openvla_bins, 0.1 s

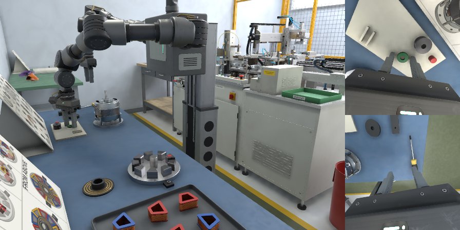R -465 -197 1379, 1 96 29, -64 -22 74, 50. L -465 42 1125, 1 96 30, -87 -14 48, 42. Base. Camera 390, -1 -95 -30

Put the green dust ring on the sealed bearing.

128 128 128 128 128 128 116 128 128 127 128 128 128 5 128 128 128
